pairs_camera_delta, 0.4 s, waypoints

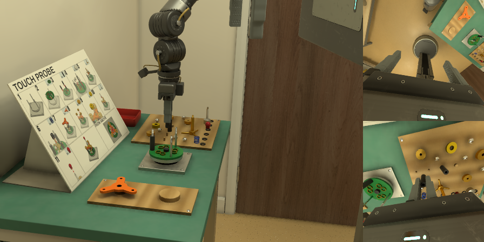R -42 -10 1553, -3 94 34, 12 -33 94, 13. L 110 -166 872, -3 94 34, -18 -34 92, 110. Camera 592, 3 -94 -34

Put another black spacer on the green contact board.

R: position x=+12 y=-38 z=-169 rotation rx=+0.1 ry=+0.0 rz=-0.2 grip=-4 | L: position x=+0 y=+0 z=-1 rotation rx=+0.1 ry=-0.1 rz=+0.0
